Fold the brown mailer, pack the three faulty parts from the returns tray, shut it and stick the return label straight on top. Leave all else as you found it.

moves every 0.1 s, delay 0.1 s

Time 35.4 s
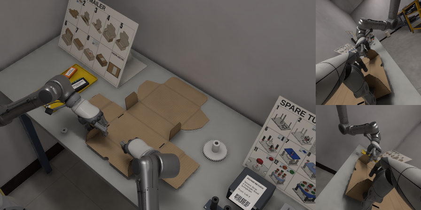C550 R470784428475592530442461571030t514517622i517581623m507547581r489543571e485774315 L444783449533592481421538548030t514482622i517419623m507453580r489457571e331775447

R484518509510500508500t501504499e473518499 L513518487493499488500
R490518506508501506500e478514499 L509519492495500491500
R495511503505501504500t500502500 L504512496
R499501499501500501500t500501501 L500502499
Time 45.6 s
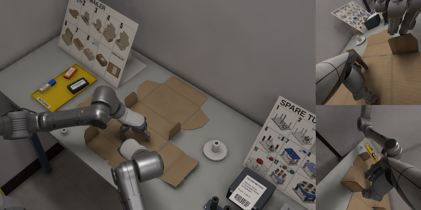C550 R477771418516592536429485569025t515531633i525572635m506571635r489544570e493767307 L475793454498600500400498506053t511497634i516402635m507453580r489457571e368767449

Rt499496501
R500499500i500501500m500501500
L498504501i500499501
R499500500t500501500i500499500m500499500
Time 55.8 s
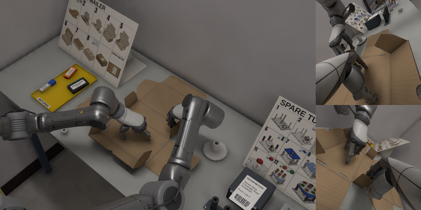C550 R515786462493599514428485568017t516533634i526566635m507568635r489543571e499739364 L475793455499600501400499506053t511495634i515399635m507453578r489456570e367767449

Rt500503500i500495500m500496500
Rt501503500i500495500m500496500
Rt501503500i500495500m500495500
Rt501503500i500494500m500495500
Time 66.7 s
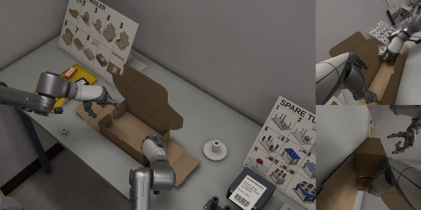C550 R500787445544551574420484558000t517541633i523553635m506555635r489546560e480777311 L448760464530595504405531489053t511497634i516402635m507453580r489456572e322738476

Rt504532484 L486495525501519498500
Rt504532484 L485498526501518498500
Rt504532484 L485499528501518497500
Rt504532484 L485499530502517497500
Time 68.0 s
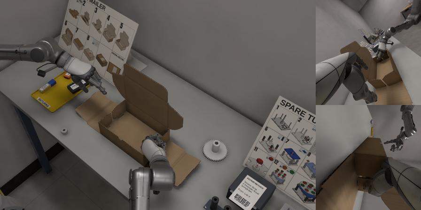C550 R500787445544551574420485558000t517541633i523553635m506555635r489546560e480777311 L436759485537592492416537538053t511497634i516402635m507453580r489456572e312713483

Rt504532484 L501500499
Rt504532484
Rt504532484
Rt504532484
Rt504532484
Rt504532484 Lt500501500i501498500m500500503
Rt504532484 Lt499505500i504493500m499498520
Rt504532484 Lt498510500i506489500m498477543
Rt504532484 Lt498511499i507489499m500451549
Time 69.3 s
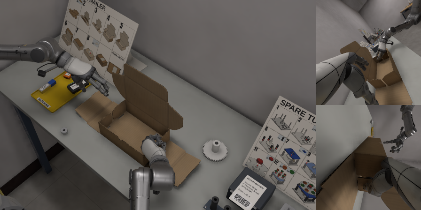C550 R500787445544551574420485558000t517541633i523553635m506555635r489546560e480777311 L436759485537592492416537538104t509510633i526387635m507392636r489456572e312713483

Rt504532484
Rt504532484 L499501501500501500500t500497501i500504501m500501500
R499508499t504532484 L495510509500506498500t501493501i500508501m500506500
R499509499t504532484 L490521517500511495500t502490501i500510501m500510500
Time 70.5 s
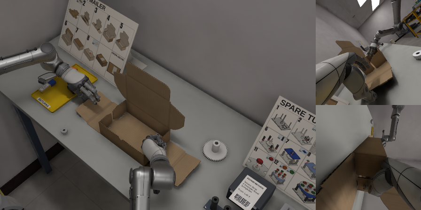C550 R500788446544551574420485558000t517541633i523553635m506555635r489546560e479778312 L427787497548584477432553550073t511494634i526404635m507405635r489457572e319738476

Rt504532484 L511496490t500499500i500502500m500501500r500499500
Rt504532484 L511490490500500500500t500501500
R499509499t504532484 L511489490t499507500
Rt504532484 L512491489
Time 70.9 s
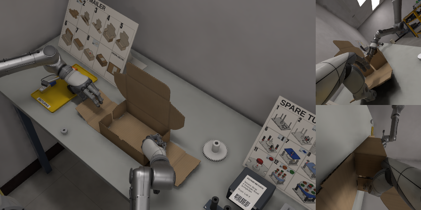C550 R500788446544551574420485558000t517541633i523553635m506555635r489546560e479778312 L431785493548585477432553550070t512492634i526406635m507406635r489456571e320737476

Rt504532484 L509495493
Rt504532484
Rt504532484 Lm500501500
Rt504532484
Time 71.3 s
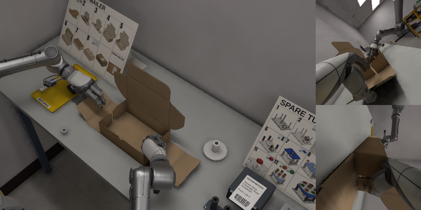C550 R500788446544551574420485558000t517541633i523553635m506555635r489546560e479778312 L433784492548585477432553550071t511494634i526406635m507406635r489456572e320737476

Rt504532484 L501499498t500498500
Rt504532484 L506492495
Rt504532484 L512485492
Rt504532484 L515481490500501500500t500497501e508490506
Rt504532484 L515480489
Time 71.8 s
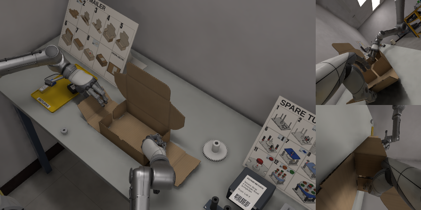C550 R500788446544551574420485558000t517541633i523553635m506555635r489546560e479778312 L437779489548585476432553551071t511494634i526406635m507407635r489456572e322735478

Rt504532484 L515479488
Rt504532484 L515481487t501495500
Rt504532484 L517481485t501494500
Rt504532484 L520482482500500500500t501494500
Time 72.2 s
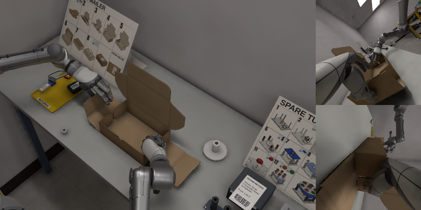C550 R500788446544551574420485558000t517541633i523553635m506555635r489546560e479778312 L445769483548585476432552551071t511493634i526406635m507407635r489456572e324731480

Rt504532485 L524484480501500501500t501494500e515491506
Rt504532485 L527487478501500501500e519490506
Rt504532485 L528492476502500502500
Rt504532484 L529496475502500503500
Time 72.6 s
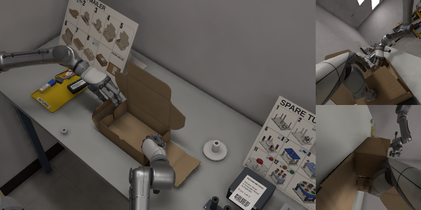C550 R500788446544551574420485559000t517541633i523553635m506555635r489546560e479778312 L455764475545587478431549552066t512489634i526406635m507407635r489456572e332726483

Rt504532484 L529502476502500503500t500500501
Rt504532484 L528507477503500503500t500501500
Rt504532485 L523514481504500503500t500501500e525496501
Rt504532485 L518519484503500504500e521500499
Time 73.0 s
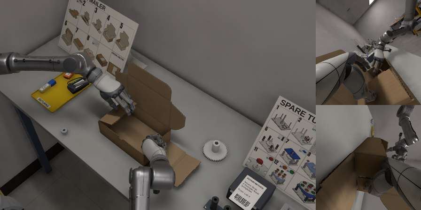C550 R500788446544551574420485559000t517541633i523553635m506555635r489546560e479778312 L466767466540590482428543555069t512492634i526406635m507407635r489456572e343724484

Rt504532485 L510514490502499503500t500498500e514501499
Rt504532484
Rt504532484 L499501500
Rt504532485 L499501500500500499500t500501500
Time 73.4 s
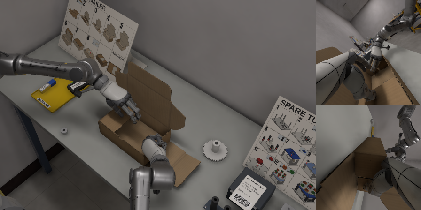C550 R500788446544551574420485559000t517541633i523553635m506555635r489546560e479778312 L469771463537591484426540555066t512489634i526406635m507407635r489456572e346724483

Rt504532485
Rt504532485 L500498500t500499500i500503500m500501500
Rt504532484 L494485505t501496500i500506500m500505500
Rt504532484 L487469512t501492500i500509500m500508500
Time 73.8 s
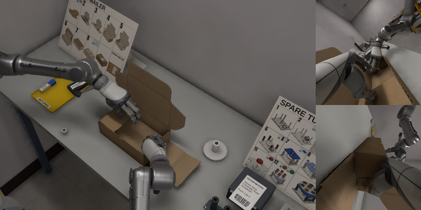C550 R500788446544551574420485559000t517541633i523553635m506555635r489546560e479778312 L468768464538591484427540555062t512487634i526409635m507408635r489456572e345722484

Rt504532485 L480467517499501498500t501491500i500510500m500510500
Rt504532485 L475473522498501497500t502490500i500511500m500511500
Rt504532485 L471481526497501497500t502490500i500511500m500511500
Rt504532484 L468487528496500496500t501491500i500511500m500511500e472502498
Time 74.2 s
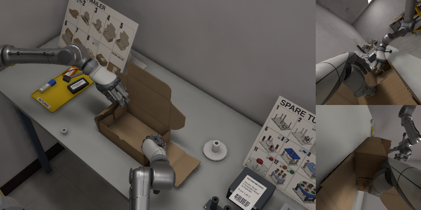C550 R500788446544551574420485558000t517541633i523553635m506555635r489546560e479778312 L455755475542589481429545554035t514475634i526424635m507423635r489456572e334719485

Rt504532484 L465496530496500496500t501491500i500509500m500510500e472506496
Rt504532485 L464503531496501496500t500493499i500503500m500504499r500500499e475510494
Rt504532485 L464507531496501495500t502478493i499510497m500511496r500500497e478513493
Rt504532485 L465508530496500495500t500501500i500501500m500501500r500501500e481513493
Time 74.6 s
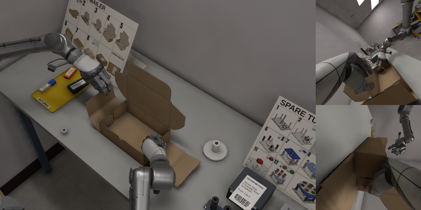C550 R500788446544551574420485558000t517541633i523553635m506555635r489546560e479778312 L440756488548584477433553552008t517459631i525434634m507434633r489456570e322722483

Rt504532484 L464510530496500496500t499501500e484512493
Rt504532484 L467511528496500496500t500492498i499505499m500504499r500500499e489511494
Rt504532485 L479508517t499504502i500498501m500499501r500500501
Rt504532485 L493503505499501499500t500494499i500503499m500504499r500499499
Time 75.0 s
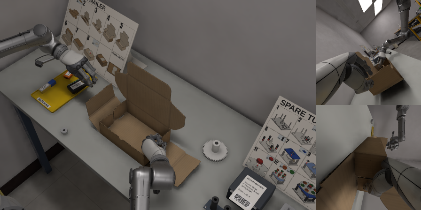C550 R500788446544551574420485558000t517541633i523553635m506555635r489546560e479778312 L429760498552581473435558549006t517458632i525436634m507436633r489457570e315726480

Rt504532485 L500500500t498510503i501495502m500496502r500500501
Rt504532484 Lt499506501m500497501
Rt504532484 L501501499i500497501
Rt504532485 L503516495498499498500
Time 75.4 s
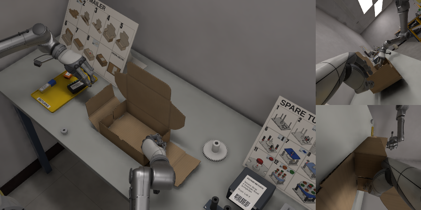C550 R500788446544551574420485558000t517541633i523553635m506555635r489546560e479778312 L429761498553580472436559549020t516467634i525431636m507431635r489457571e316727480

Rt504532485 L506533490496499496500
Rt504532485 L507542490497499496500
Rt504532484 L507540492e511524492
Rt504532484 L513523488e509512496
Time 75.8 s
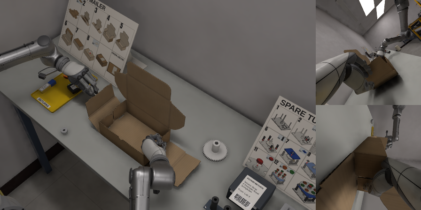C550 R500788446544551574420485558000t517541633i523553635m506555635r489546560e479778312 L431776494557577470438564546020t516468634i525431636m507431635r489457571e319738476

Rt504532485 L520503482501499500500e507503500
Rt504532485 L524490478505497501500e502494503
Rt504532485 L526486476508496502500e501488506
Rt504532484 L526488476510495503500
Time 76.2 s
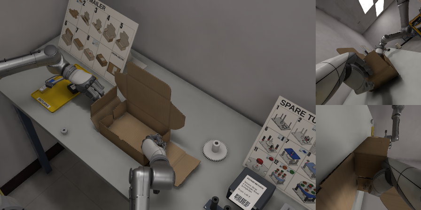C550 R500788446544551574420485558000t517541633i523553635m506555635r489546560e479778312 L441775486556579477436560548020t516468634i525432635m507431635r489457571e320737477

Rt504532484 L526494475512494504500
Rt504532485 L523500477515494505500
Rt504532485 L519505481516495505500
Rt504532485 L513510487517495505500i501497501
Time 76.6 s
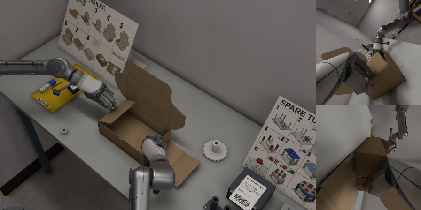C550 R500788446544551574420485558000t517541633i523553635m506555635r489546560e479778312 L451775478551586501427542554019t516468634i525434635m507431635r489457571e323725482

Rt504532484 L508514491517496505500i502494502e509485506
Rt504532484 L504515494517497504500e503517495
Rt504532484 L502517495518496503500e500539487
Rt504532485 L501519497519496503500e499545483
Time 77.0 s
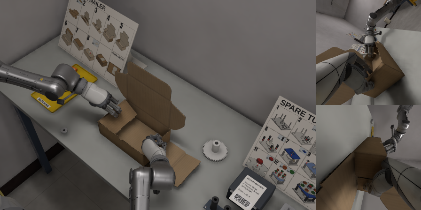C550 R500788446544551574420485558000t517541633i523553635m506555635r489546560e479778312 L453780476546586523423526558023t516468634i526428636m507431635r489457571e325728481

Rt504532485 L500520497519496502500i500503499e501544481
Rt504532484 L500515498514497501500t500499500i499504499
Rt504532484 Li499504499
Rt504532484 Li499504499
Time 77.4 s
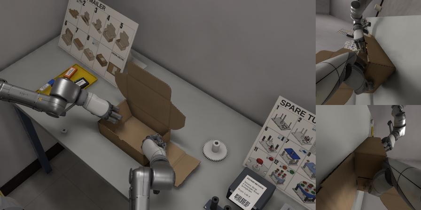C550 R500788446544551574420485558000t517541633i523553635m506555635r489546560e479778312 L453785475543581540420513559022t515468634i526429636m507430635r489457571e326740476

Rt504532485 Lt500498500m500502500
Rt504532485 Li499504500
Rt504532485 L500501501i499504500
Rt504532484
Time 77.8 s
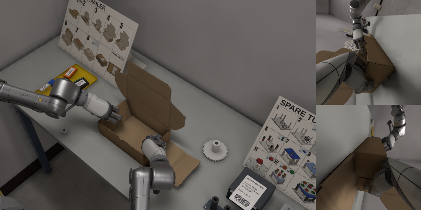C550 R500788446544551574420485558000t517541633i523553635m506555635r489546560e479778312 L453785475543581540420513559020t516468634i526431636m507431636r489457571e325741476

Rt504532484
Rt504532484 Li500503499m500501499
Rt504532485
Rt504532485 L499501500t501492498i499506498m500504498
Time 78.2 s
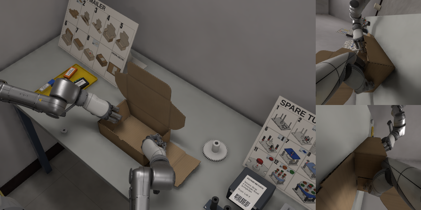C550 R500788446544551574420485558000t517541633i523553635m506555635r489546560e479778312 L453785476543581540420513559019t516467634i526432636m507432635r489457571e325741476

Rt504532485 L498502499501500501500t502480494i498510497m500509497r500500497
Rt504532484 L498504498502500502500t503471489i498515495m499514495
Rt504532484 L498504496502501503500t503472488i498514495m499513494r500500497
Rt504532485 L499505494502501503500t502474489i499509497m499510496r500500497
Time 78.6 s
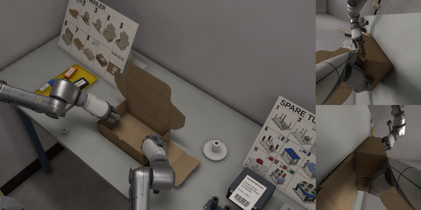C550 R500788446544551574420485558000t517541633i523553635m506555635r489546560e479778312 L452786476541581542420509560004t517460633i525440633m506438633r489457568e325740476

Rt504532485 L500506495502500504500t502475489r500500497
Rt504532484 L501506496501500504500t501475489r500500497
Rt504532484 Lt501475489r500499497
Rt504532484 L500507496500500501500t501475489r500499497
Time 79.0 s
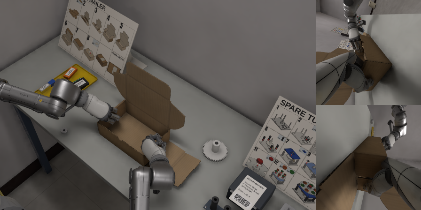C550 R500788446544551574420485558000t517541633i523553635m506555635r489546560e479778312 L452786476538581545420505560004t517460633i525440633m506439633r489456564e327740477

Rt504532485 L500510496500500502500t501475489r500499497
Rt504532485 L500514496500500503500t502475489i498509497r500499498
Rt504532484 L501514497501500502500t502475489m500509496
Rt504532484 L501513497501500502500t502475489i499509496r500498499
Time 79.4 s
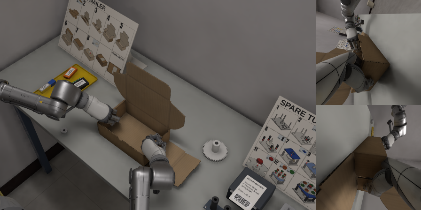C550 R500788446544551574420485558000t517541633i523553635m506555635r489546560e479778312 L451788475537581546420502560004t517460633i524441634m506439633r489455561e327740476

Rt504532484 L501513498t502475489
Rt504532484 Lt502475489
Rt504532484 Lt503474489
Rt504532484 Lt503474489
Rt504532485 Lt502477490i498507497m500507496
Rt504532485 L501514498t502479492i499506498m500506497
Rt504532484 L501515498t502481493i499505498m500505498
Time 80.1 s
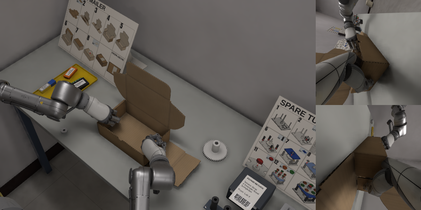C550 R500788446544551574420485558000t517541633i523553635m506555635r489546560e479778312 L451788475536581547420501560004t517461633i524441633m506440632r489453559e328741476

Rt504532484 L500517498t501482494m500504499
Rt504532484 L500519498t501483494i499504499
Rt504532484 Lt501483494r500500501
Rt504532484 Lt501483494m500503499
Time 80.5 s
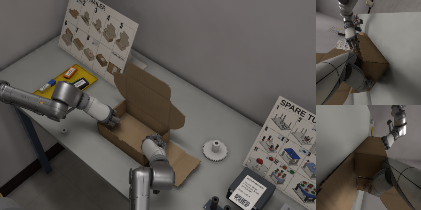C550 R500788446544551574420485558000t517541633i523553635m506555635r489546560e479778312 L452789475536581546420501560005t517462633i524441633m506440633r489453559e328741476

Rt504532484 Lt501483494i500503499
Rt504532484 L500516498t501483494
Rt504532484 L500510498t501484494
Rt504532485 L501504499t501484494
